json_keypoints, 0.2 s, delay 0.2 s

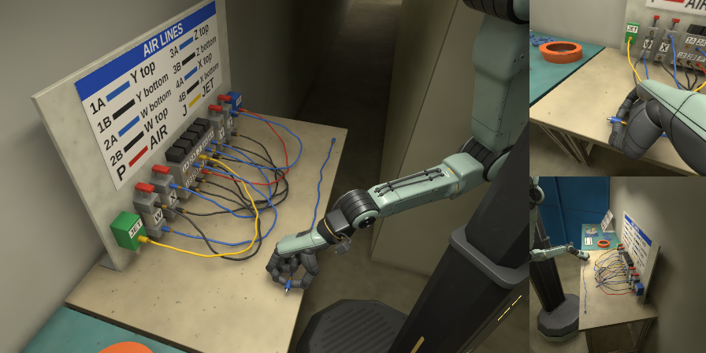R 124 338 13, -31 32 -90, 76 64 -4, 0, tips 22 42 128, 25 68 130, 8 54 76, -14 51 66. Base. Camera -246 604 762, 66 -36 -66, -48 -88 0
{"arm": {"points": [161.2, 300.0, 120.1, 116.4, 331.6, 12.9, 131.7, 344.5, 12.2], "thumb": [22.4, 42.3, 128.0], "index": [24.5, 68.4, 129.8], "middle": [8.1, 54.0, 75.5], "ring": [-13.5, 51.5, 66.5]}, "base": [0.0, 0.0, 0.000]}

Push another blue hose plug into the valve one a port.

{"arm": {"points": [199.6, 298.4, 167.2, 166.5, 338.6, 58.6, 184.7, 347.9, 58.4], "thumb": [24.5, 55.3, 121.4], "index": [26.6, 56.4, 123.3], "middle": [8.1, 53.6, 75.4], "ring": [-13.5, 50.7, 66.9]}}
